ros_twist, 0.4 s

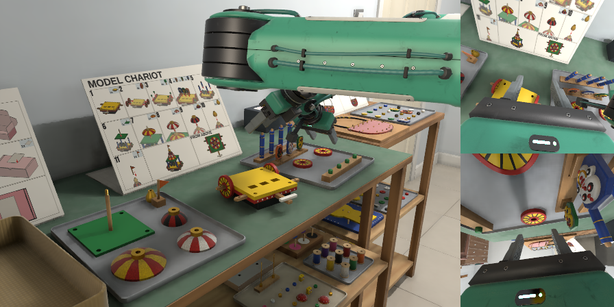R 624 -336 55, -3 -71 -70, 100 -4 0, 60. L 667 -35 157, 72 -4 -69, -5 -100 1, 60. Base. Camera 129 815 436, 56 -76 -33, -81 -59 0

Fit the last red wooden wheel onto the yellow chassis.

right_twist: {linear: {x: -0.004, y: 0.006, z: -0.059}, angular: {x: 0.00, y: 0.00, z: 0.00}}
right_gripper: {position: 0.060}
left_twist: {linear: {x: 0.000, y: 0.000, z: 0.000}, angular: {x: 0.00, y: 0.00, z: 0.00}}
left_gripper: {position: 0.059}
cmd_vel: {linear: {x: 0.000, y: 0.000}, angular: {z: 0.000}}
